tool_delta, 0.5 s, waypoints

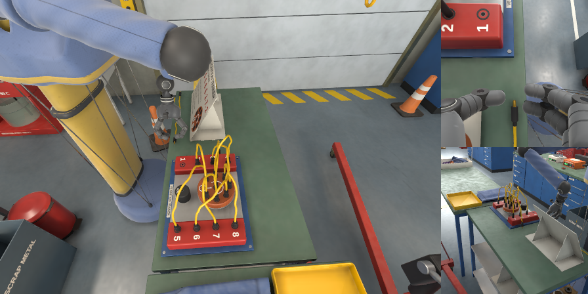R -250 737 710, -1 94 -35, -100 -1 2, 27, tips 0 -26 158, 15 24 160, -15 24 160. Base. Camera 808, -1 75 66, 100 1 0

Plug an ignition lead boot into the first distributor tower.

R434506508505505491499t500500500i500500500m500500500 B500500500
